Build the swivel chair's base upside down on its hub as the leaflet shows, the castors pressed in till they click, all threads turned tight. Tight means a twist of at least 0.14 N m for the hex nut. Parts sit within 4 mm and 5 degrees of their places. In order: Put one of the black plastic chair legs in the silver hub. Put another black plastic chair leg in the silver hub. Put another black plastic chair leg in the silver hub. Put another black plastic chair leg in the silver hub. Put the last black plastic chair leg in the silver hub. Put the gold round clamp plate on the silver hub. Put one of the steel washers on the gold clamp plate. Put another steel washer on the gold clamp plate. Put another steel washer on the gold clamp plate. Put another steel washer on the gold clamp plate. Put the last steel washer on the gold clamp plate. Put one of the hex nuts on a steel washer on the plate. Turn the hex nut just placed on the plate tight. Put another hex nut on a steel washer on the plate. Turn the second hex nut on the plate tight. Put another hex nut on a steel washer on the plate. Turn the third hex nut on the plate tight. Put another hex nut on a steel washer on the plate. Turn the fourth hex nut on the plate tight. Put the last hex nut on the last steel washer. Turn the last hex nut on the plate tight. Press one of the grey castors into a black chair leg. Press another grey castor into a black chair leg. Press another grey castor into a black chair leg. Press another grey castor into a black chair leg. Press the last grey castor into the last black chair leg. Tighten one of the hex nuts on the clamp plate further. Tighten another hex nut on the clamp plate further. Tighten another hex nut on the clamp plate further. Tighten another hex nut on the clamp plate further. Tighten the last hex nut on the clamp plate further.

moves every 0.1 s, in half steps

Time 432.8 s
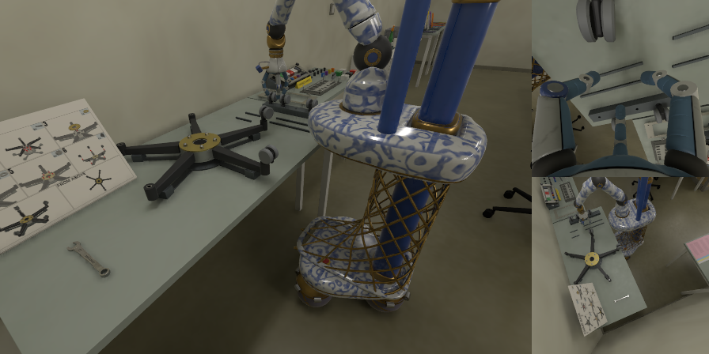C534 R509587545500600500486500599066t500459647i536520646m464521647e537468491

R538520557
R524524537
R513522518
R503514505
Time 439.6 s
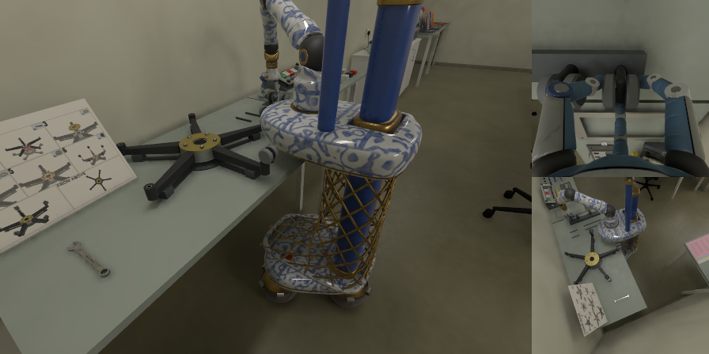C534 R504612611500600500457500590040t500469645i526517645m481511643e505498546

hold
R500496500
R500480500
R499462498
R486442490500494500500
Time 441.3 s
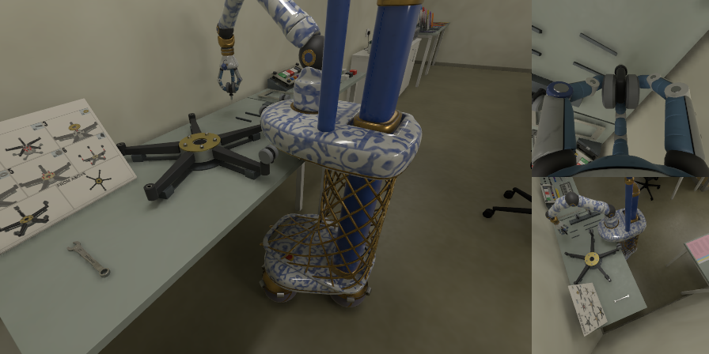C534 R453589580500600500419500559040t500469645i527517645m482511643e488483520

R406486444500476500500
R407486445498476501500
R406488444498474501500m535480472
R406488444500474500500
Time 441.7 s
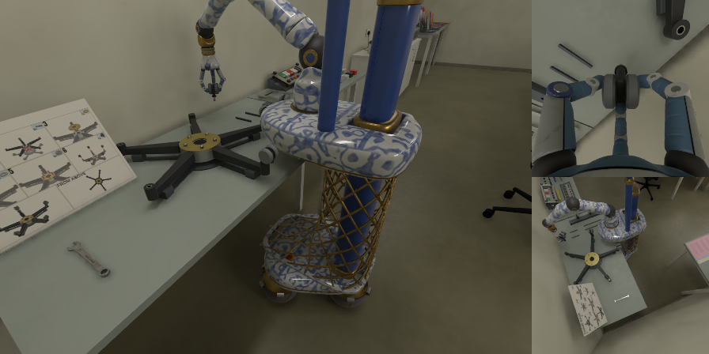C534 R431586567500600500409501541040t500469645i527517645m482511643e482485515

R405490442500476500500
R406496444500476500500
R409502444500476503500
R422514452500478503500i457469463m535480473
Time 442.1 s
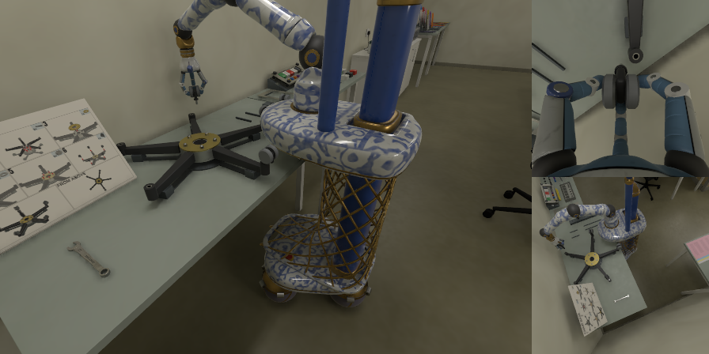C534 R412586555500600500403500525040t500469645i527517645m482511643e474492510

R439524462500482500500
R465532478500488500500
R485530493
R500518500
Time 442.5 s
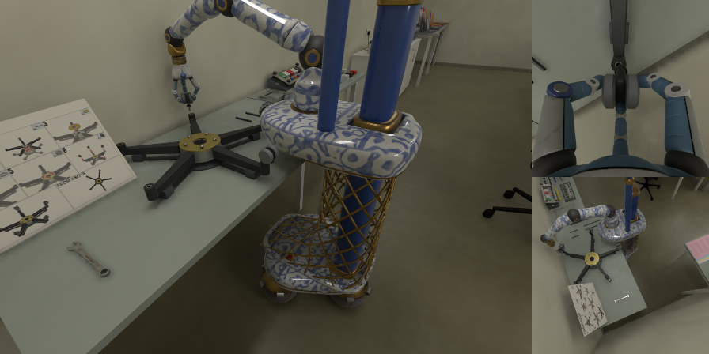C534 R405592551501600500402501518040t500469645i527517645m482511643e469499510

Ri457469462m534480474
hold
hold
R501500502501500502500
R501506504504500502500
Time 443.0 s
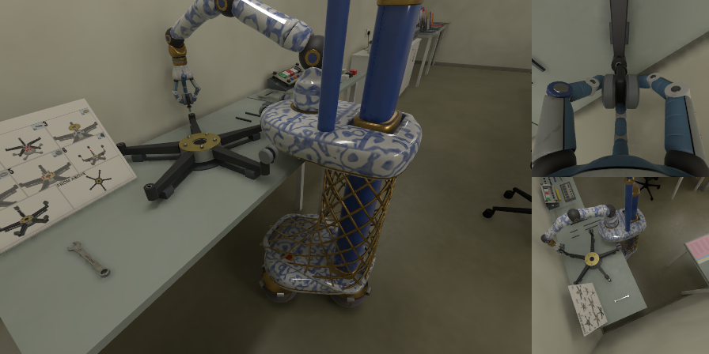C534 R406592551500600500402500518040t500469645i527517645m482511643e470499510

R502508503506500501500t500538478m534481475
R502510503507502500500
R502508503508502501500
R502508503
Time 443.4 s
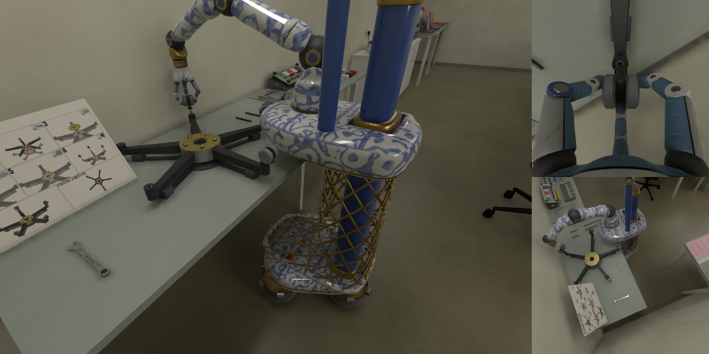C534 R406595552499600505402498519040t500469645i527517645m482512643e469499508

R504508502
R501510502
R500510500
R500510500i457469461m533481476
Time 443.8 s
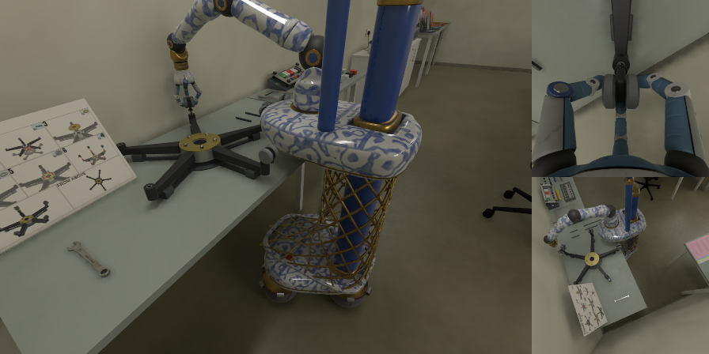C534 R406597552499600506402498519040t500469645i527517645m482512643e469499508

R500512500
R500512500
R500510500
R500510500
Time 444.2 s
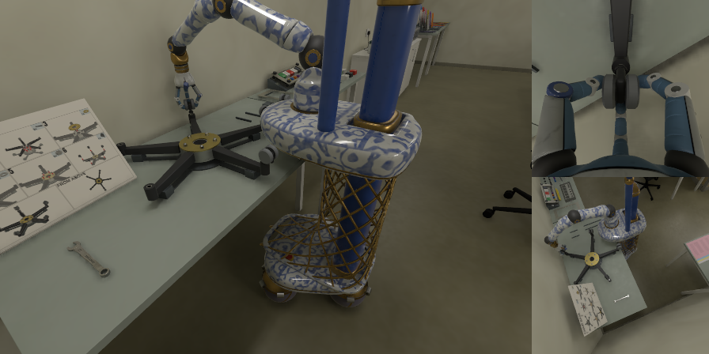C534 R406600552499600506402498519040t500469645i527517645m482512643e468501508

R500510500
R500510500
R501510502i457468460m533481477
R501512502
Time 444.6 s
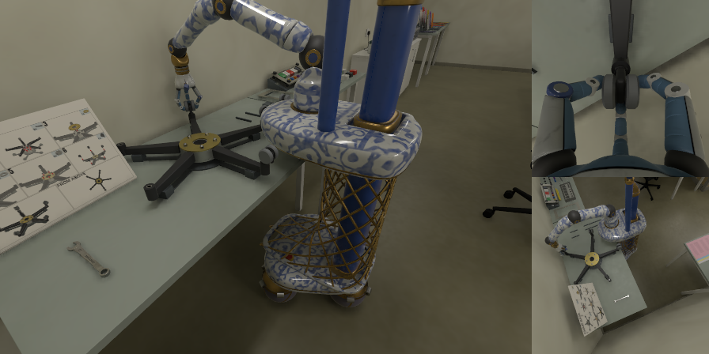C534 R406601552499600506402498519040t500469645i527517645m482512643e468501509

R500518500
R500522500i458469462m532482477
R500524500t500537480i456474467m537478468
R500528500
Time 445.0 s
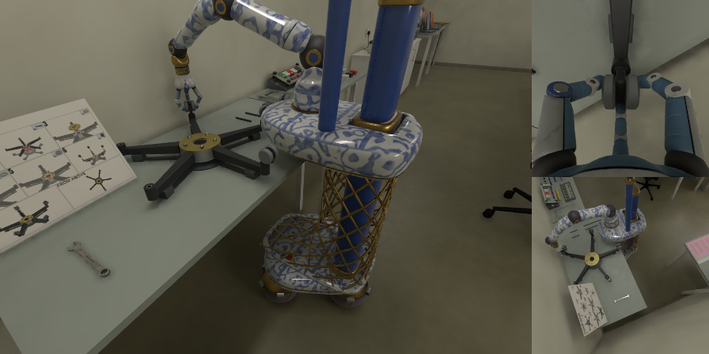C534 R406602552499600506402498519040t500469644i527517645m482511643e468502509

R500532500
hold
hold
R500522500
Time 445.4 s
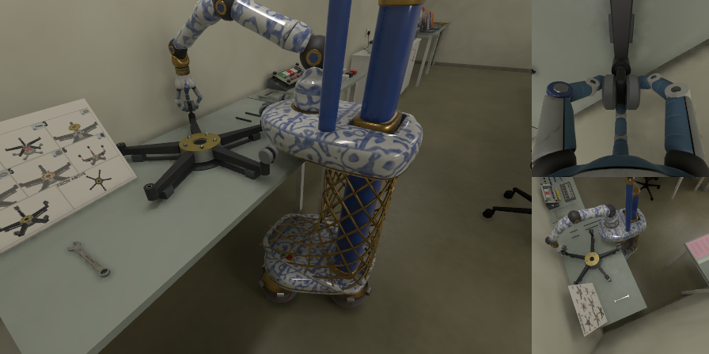C534 R406602552499600506402498518039t500470644i526518645m482511643e468502509

R500510500
R500500500
R500490500
R500490500
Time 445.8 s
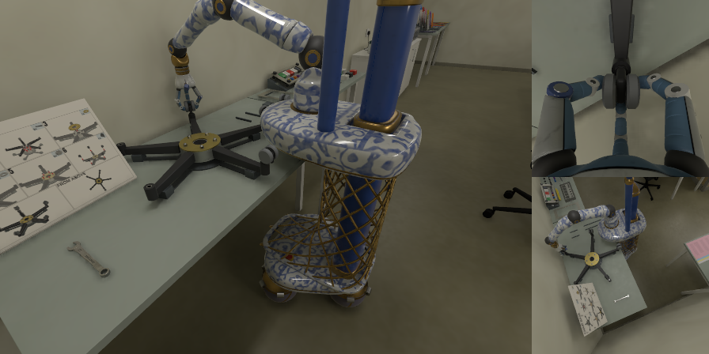C534 R406601552499600505402498518039t500470645i526517645m482511643e468502509

R500490500
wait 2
R500496500t500529486i464478477m529482478
R500498500t500510497i486492495m511493495
Rt500499500i500500501m500500501
Rt500499500i501501500m499501500
